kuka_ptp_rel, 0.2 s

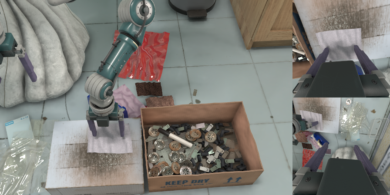R joints 80 38 -81 106 83 -95 68, 330 -130 398, 0 0 -100, 0 -100 0, 80. L joints 42 3 -62 44 38 -66 34, 378 80 151, 8 -1 -100, -8 -100 0, 78. Torso joints 24. Camera 799 181 986, -55 3 -84, 6 100 -1

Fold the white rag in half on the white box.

R: PTP_REL {A1 0.01, A2 -0.10, A3 0.00, A4 -0.10, A5 -0.01, A6 0.01, A7 0.00}
L: PTP_REL {A1 1.70, A2 -5.20, A3 0.86, A4 -12.78, A5 1.44, A6 5.54, A7 -5.08}
